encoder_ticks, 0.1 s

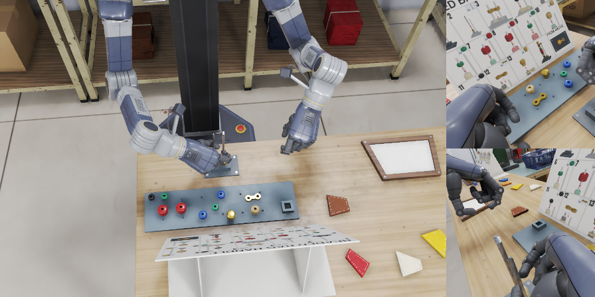R joints 9 27 -26 81 65 -81 -4, 446 50 94, -49 56 -67, 75 66 0, 4, tips 19 32 106, 19 57 106, 6 44 64, -10 42 58, -22 41 52. L joints 63 31 -52 107 53 -89 2, 459 214 130, -9 -34 -94, -97 26 0, 16, tips 17 -25 107, 17 -68 108, 7 -44 74, -10 -40 66, -22 -39 59. Torso joints 561. Base. Camera 1102 -11 1101, -55 5 -83, 9 100 0
2155,2352,1752,2966,2788,1130,1998,4,19,32,106,19,57,106,6,44,64,-10,42,58,-22,41,52,2765,2401,1452,3270,2651,1038,2065,16,17,-25,107,17,-68,108,7,-44,74,-10,-40,66,-22,-39,59,561,0,0,2048

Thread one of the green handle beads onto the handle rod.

2153,2360,1755,2979,2786,1119,2015,1,18,35,105,19,55,106,6,44,64,-10,42,58,-21,40,52,2764,2401,1452,3270,2652,1038,2065,16,17,-25,107,17,-68,108,7,-44,74,-10,-40,66,-22,-39,59,561,0,0,2048
